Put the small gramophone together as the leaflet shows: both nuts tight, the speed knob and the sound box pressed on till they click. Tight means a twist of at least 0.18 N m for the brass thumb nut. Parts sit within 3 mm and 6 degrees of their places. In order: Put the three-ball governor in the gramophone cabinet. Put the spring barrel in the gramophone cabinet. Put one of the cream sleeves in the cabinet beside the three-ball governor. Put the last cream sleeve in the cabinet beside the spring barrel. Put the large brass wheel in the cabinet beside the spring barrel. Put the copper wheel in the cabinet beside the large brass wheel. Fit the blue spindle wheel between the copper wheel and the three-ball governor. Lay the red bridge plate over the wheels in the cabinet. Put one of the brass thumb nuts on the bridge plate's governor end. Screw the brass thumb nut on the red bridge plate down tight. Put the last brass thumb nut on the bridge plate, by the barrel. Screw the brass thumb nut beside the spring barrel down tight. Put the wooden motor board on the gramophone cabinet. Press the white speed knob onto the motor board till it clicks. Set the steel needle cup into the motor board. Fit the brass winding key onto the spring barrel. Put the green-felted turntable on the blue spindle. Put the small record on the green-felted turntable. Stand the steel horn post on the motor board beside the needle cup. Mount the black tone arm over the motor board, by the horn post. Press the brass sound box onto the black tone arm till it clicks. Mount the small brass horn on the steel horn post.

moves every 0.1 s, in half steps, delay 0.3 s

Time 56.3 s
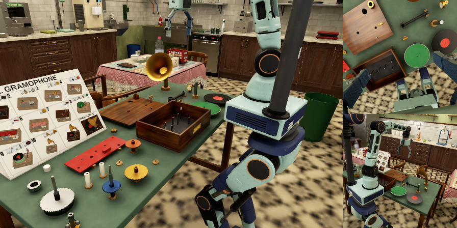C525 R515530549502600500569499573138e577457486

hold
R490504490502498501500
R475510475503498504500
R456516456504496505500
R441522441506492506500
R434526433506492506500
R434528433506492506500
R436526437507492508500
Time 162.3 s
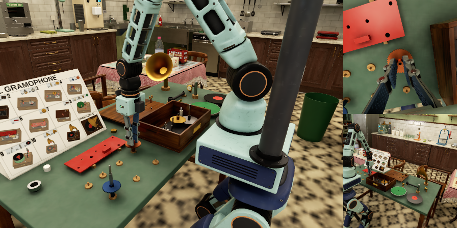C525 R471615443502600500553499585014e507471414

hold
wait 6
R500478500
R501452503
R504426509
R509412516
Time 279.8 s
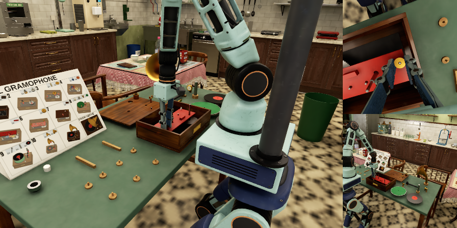C525 R504608462498600499436498423023e512467413

R500500500501532498500
hold
hold
R500500500500500500515
R500500500500500500513
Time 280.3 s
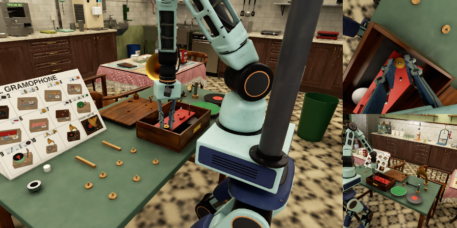C525 R504608462498600500404499471023e508471408

hold
hold
hold
hold
hold
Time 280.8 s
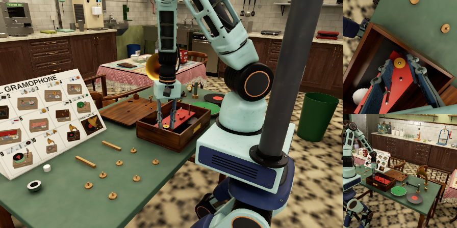C525 R504608462498600500404498472036e508471408

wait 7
R500500500500488500500
R500500500500464500500
R500500500500446500500
R500500500500440500500
R500500500500440500500
R500500500500440500500
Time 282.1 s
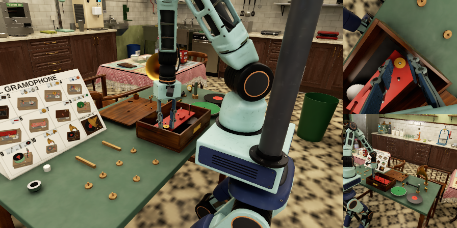C525 R504608462499600500411499455036e508470409

R500500500500440500500
R499500497497440501500
R499500497497440501500
R501500498500440500500
R501498498500440500500
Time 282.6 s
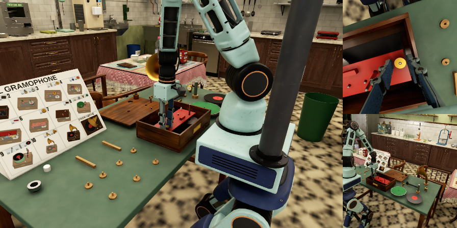C525 R504608462499600499451499413036e513467413

R500498500500440500500
R501500503500440500500
R499500502500440500500
R500500500500442500500
R500500500500442500500
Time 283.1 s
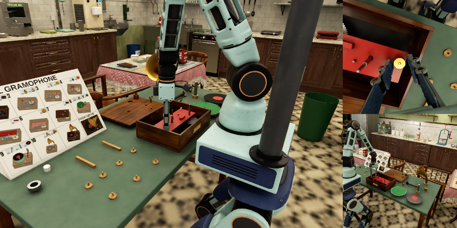C525 R504608462500600498507498400036e517465418

R500500500498440499500
R500500500497440501500
R500500500499440502500
R500500500500440500500
R500500500500440500500
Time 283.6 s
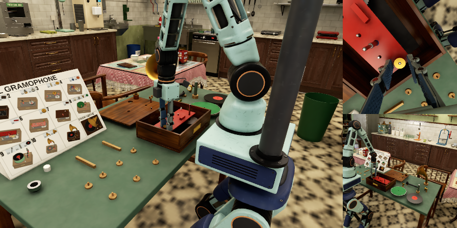C525 R503608463501600498560497420036e520464421

R500500500500442500500
R500500500500440500500
R500500500500440500500
R500500500500440500500
R500500500498440499500
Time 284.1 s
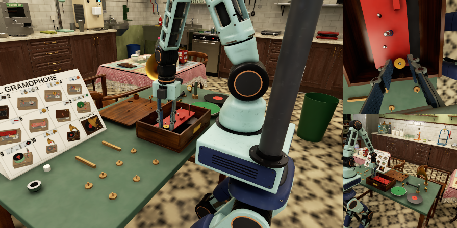C525 R503608463502600498594497466036e524462425

R500500500498442499500
R500500500500452500500
R501500498500476500500
hold
hold
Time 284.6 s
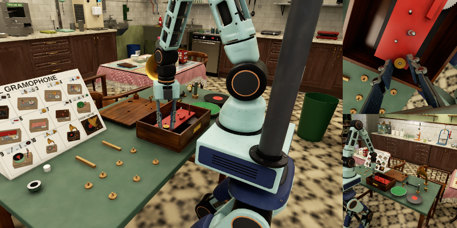C525 R503608462503600499597497522036e527462428

hold
hold
R501500503
hold
R500500500
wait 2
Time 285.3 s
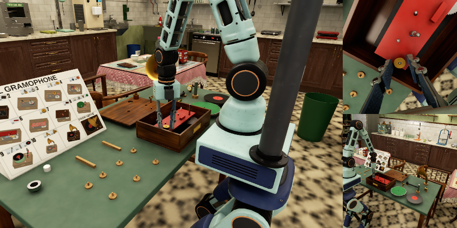C525 R503608462503600499596497528036e527462428

R500500500499500502464
hold
hold
hold
hold
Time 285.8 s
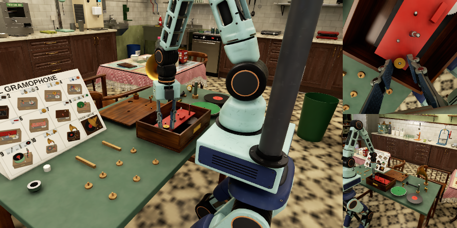C525 R503608462503600499596498528036e528462429

hold
hold
hold
hold
hold
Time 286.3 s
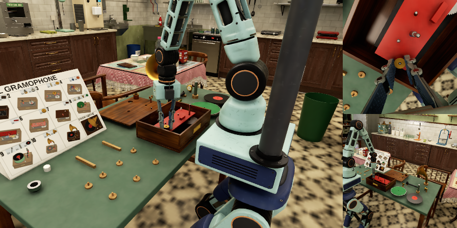C525 R503608462502600499596498528023e528462429

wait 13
R500500500501514498500
R500500500501546498500
R500500500501570498500
R500500500501578498500
R502500501501578498500
R502500501501578498500
R500500500501576498500
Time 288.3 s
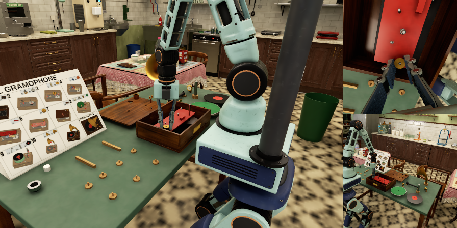C525 R503608463502600498600498490023e526462427

R500500500501576498500
R500500500501578498500
R500500500501578498500
R500500500501576498500
R500500500501578498500
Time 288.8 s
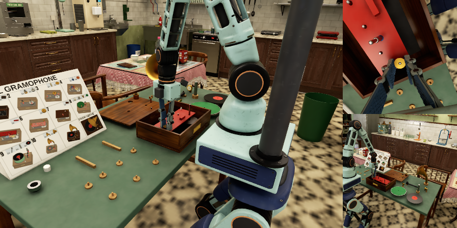C525 R503608463500600498566498425023e522463423

R500500500501580498500
R500500500501578498500
R500500500500576500500
R500500500500578500500
R500500500501578498500
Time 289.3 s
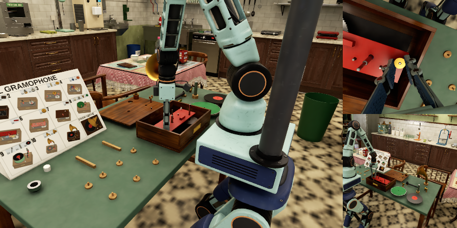C525 R504608463499600498497498400023e518465419

R500500500501576498500
R500500500501578498500
R500500500501578498500
R500500500501578498500
R500500500501562498500
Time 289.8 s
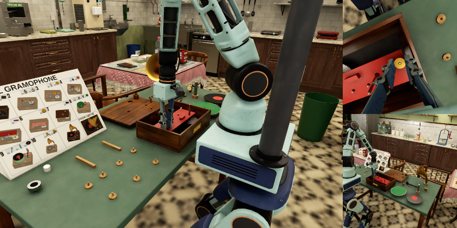C525 R504608462498600499430498428023e513467413

R500500500501530498500
hold
hold
R500500500500500500514
hold
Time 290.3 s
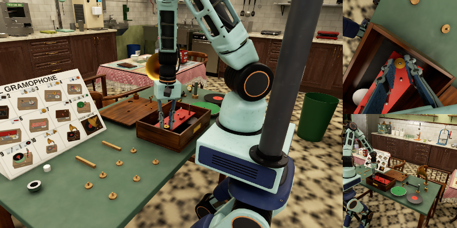C525 R504608462498600500404498472023e508470409

hold
hold
hold
hold
hold
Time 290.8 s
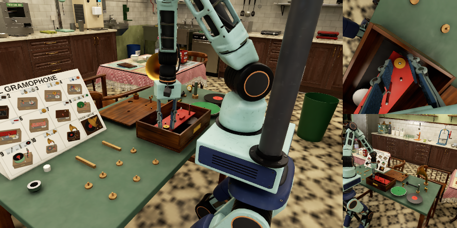C525 R504608462498600500404498472037e508470409

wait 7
R500500500500488500500
R500500500500464500500
R500500500500446500500
R500500500500442500500
R500500500500440500500
R500500500500438500500
R500500500498440499500
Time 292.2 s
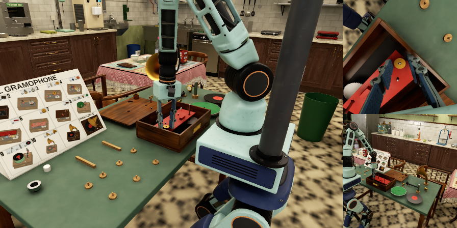C525 R504608462498600499414498450037e510469410

R500500500498442499500
R500500500499440502500
R499500497499438502500
R501500498500440500500
R500500500500442500500
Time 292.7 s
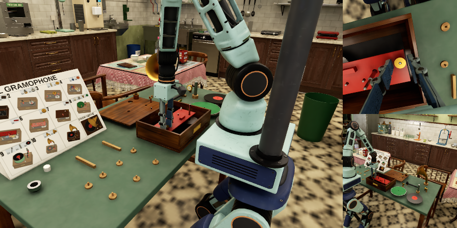C525 R504608463500600498455498411037e513467415

R500500500500440500500
R499498502500440500500
R500498500500440500500
R500500500500440500500
R500500500500440500500
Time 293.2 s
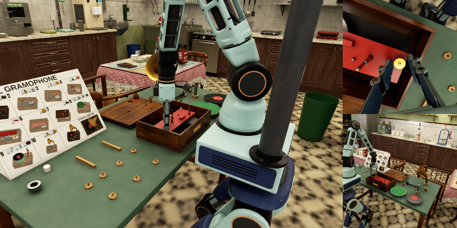C525 R504608463500600498512497401037e518465419

R500500500499442502500
R500500500497442501500
R499500502498440499500
R499500502500440500500
R500500500500440500500
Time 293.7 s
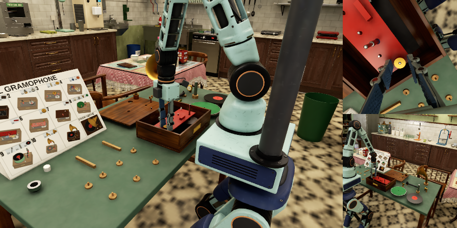C525 R503608463501600498564498424037e521463422

R501500498500440500500
R500500500500442500500
R500500500500442500500
R500500500500440500500
R501500498499440502500
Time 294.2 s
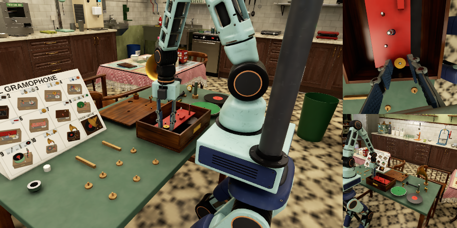C525 R503608463503600499596497472037e524462426

R501500498497452501500
R500500500500476500500
R499500502
hold
hold
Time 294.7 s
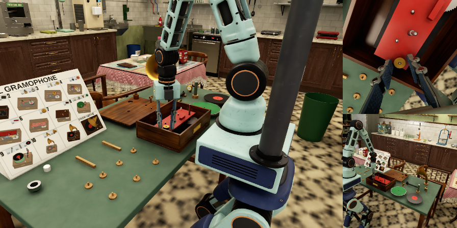C525 R503608462503600499597498526037e528462429

hold
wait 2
R498500499498500499463
hold
R500500500500500500500
hold
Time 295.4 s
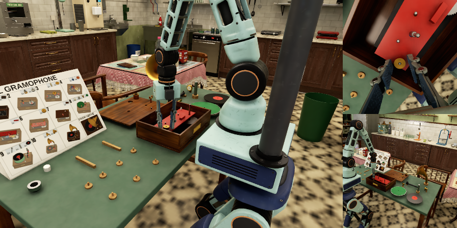C525 R503608462503600500596497528037e528462429

hold
hold
hold
hold
hold
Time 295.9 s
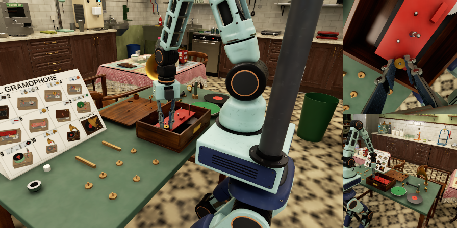C525 R503608462503600500596497528023e527462429

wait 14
R500500500500514500500
R500500500500546500500
R500500500500570500500
R500500500501578498500
R500500500501578498500
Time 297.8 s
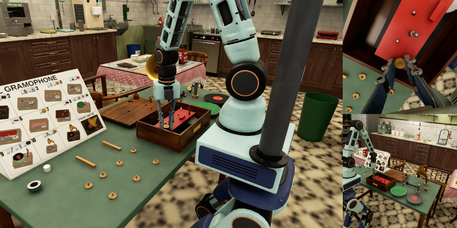C525 R503608462503600499598497519023e527462429

R500500500501578498500
R500500500501578498500
R501500498501578498500
R501500498501578498500
R501500498501578498500
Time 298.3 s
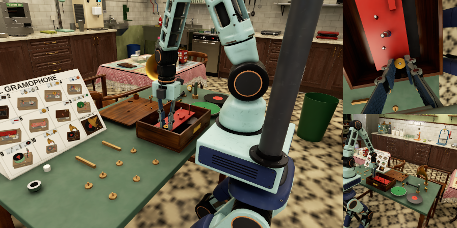C525 R503608463502600498585497448023e524463425

R500500500500578500500
R500500500500500500500
hold
hold
hold
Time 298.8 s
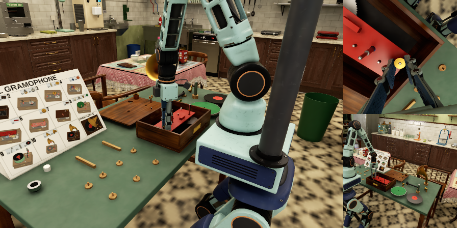C525 R503608463500600497536497407023e520464421

hold
R500500500500500500515
R500500500500500500513
hold
hold
hold
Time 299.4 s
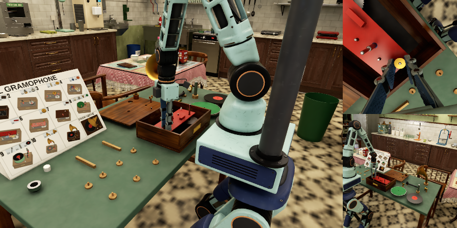C525 R503608463501600498547498412028e520464421

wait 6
R500500500500494500500
R500500500500472500500
R500500500500450500500
R500500500500442500500
R500500500500438500500
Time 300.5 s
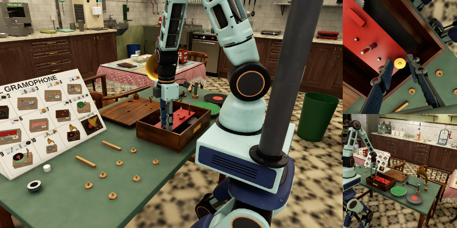C525 R503608463501600498549498413036e520464422

R500500500500440500500
R500500500498440499500
R500500500498440499500
R500500500499440502500
R501500498499446502500
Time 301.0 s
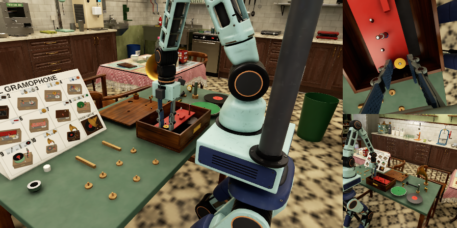C525 R503608463502600499587498450036e523463424

R502500501500470500500
R500500500
R500500500500500500500
R500500500
hold
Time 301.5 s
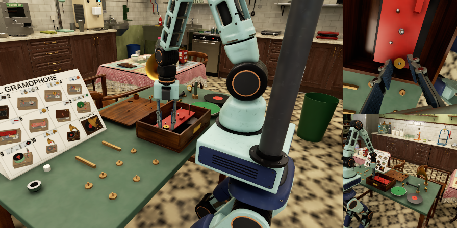C525 R503608463502600499600498497036e526462427

hold
hold
R500500500500500500464
hold
hold
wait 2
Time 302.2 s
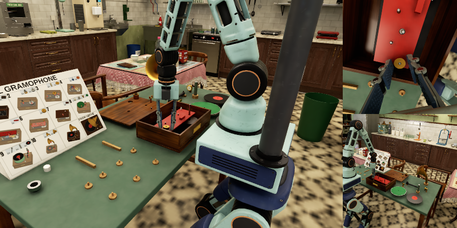C525 R503608462502600499600498497032e526462427

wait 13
R500500500
hold
hold
hold
hold
R500500500500502500500
R500500500500510500500
R500500500500518500500
R500500500500520500500
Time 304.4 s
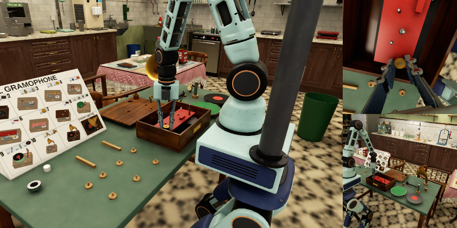C525 R503608463502600499600498497025e526462427

R500500500500514500500
R500500500501510498500
R500500500501508498500
R500500500500506500500
R500500500500506500500
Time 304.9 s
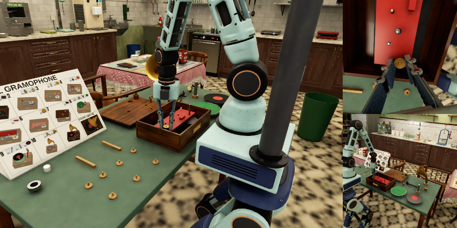C525 R503608463502600499599498484024e526462427

R500500500500506500500
R500500500500506500500
R500500500500506500500
R500500500500508500500
R500500500500514500500
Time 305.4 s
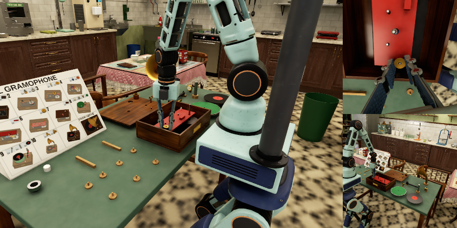C525 R503608462502600499597498477024e525462426

R500500500500520500500
R500500500501522498500
R500500500500492500500
hold
hold
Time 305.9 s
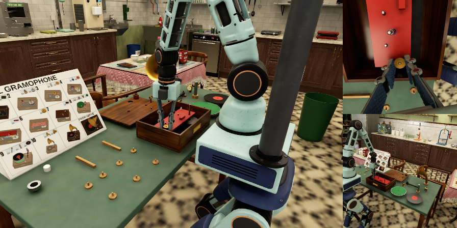C525 R503608462502600499594498467023e525462426

hold
hold
R500500500500498500515
R500500500500498500513
hold
hold
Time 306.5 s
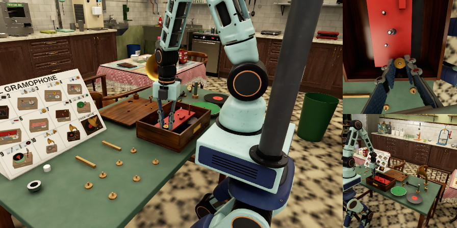C525 R503608462502600499595498470023e525462426

hold
hold
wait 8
R500476500500500500506
R497452501
R496432503499500502500
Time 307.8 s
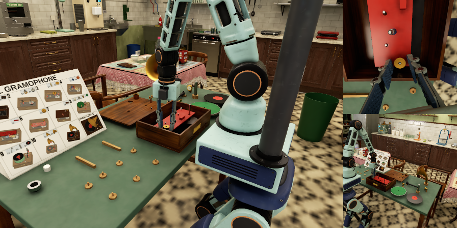C525 R503608462502600499596498471036e525462426

R494428506499498502500
R486448513501484503500
R474472520503470504500
R465490527504466505500
R462496529506464506500
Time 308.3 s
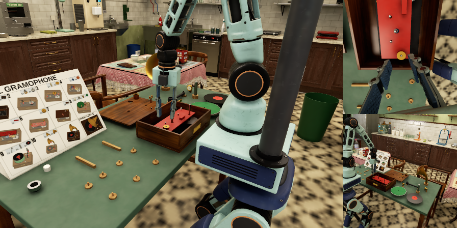C525 R502593463500600499596500473042e537457420

R462500529506464506500
R464504529506464506500
R463504530506464506500
R462502532506464506500
R462500532503466506500
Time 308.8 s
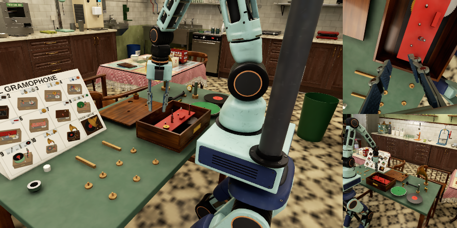C525 R492591471495600502600505506042e536458422

R465502531503464506500
R466502530506464506500
R463502530506464506500
R462502529505464507500
R464504529505466507500
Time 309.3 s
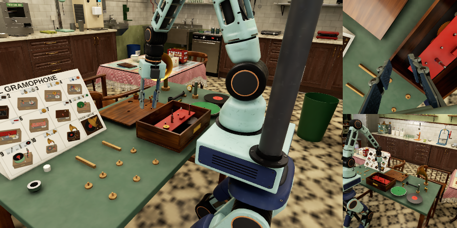C525 R482592479489599504591508540042e531460428

R463502530505464507500
R463500530506464506500
R463500530506464506500
R464502529505464507500
R464504529505466507500
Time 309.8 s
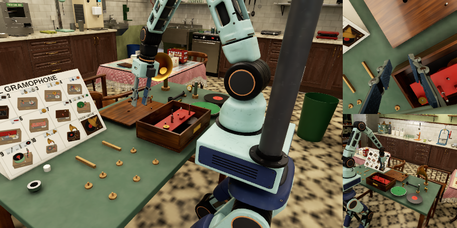C525 R472592487482598504571510569042e527464435

R464504529505466507500
R462504529506464506500
R462502532506464506500
R463502530505464507500
R466500530505464507500
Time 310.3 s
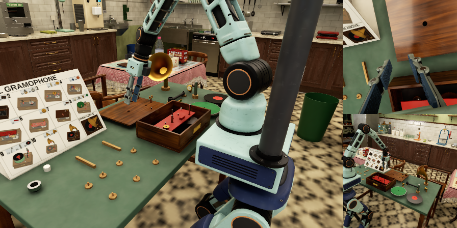C525 R462593495476597501543509590042e525468445

R463500530505464507500
R462502529505466507500
R463502530506466506500
R466502530506464506500
R464502529505464507500
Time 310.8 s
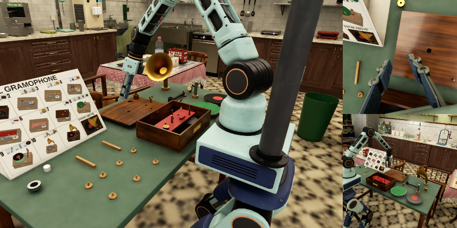C525 R452593504471596497509506599042e523475455

R464504529503466506500
R456510527504468505500
R446518525504474505500
R434528521503484504500
R423536520
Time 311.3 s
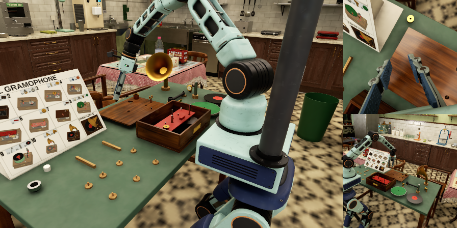C525 R442594512468594490475502597042e520485466

R415540518
R414540517
R416544517
R425548512
R450546505
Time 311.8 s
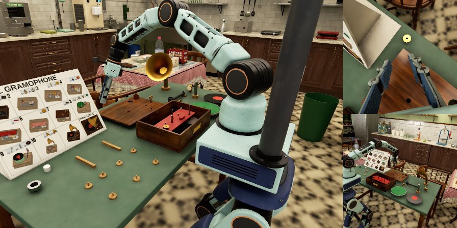C525 R422603517468594488465500594042e508505473

R475534500
R490516502
hold
R497500501
hold
